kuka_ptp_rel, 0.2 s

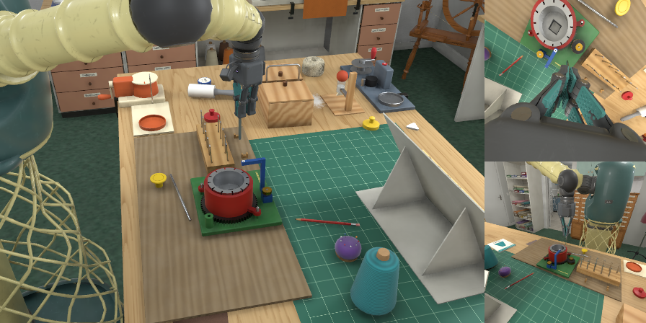R joints 123 48 48 116 -77 -67 49, 658 -235 276, -1 1 -100, -15 99 1, 2. Torso joints 844. Base. Camera 218 -1276 919, 31 75 -58, 92 -38 0

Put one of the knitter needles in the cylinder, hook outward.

PTP_REL {A1 1.39, A2 3.51, A3 -1.70, A4 0.02, A5 -0.28, A6 -1.03, A7 4.44}
GRIP(0.5)
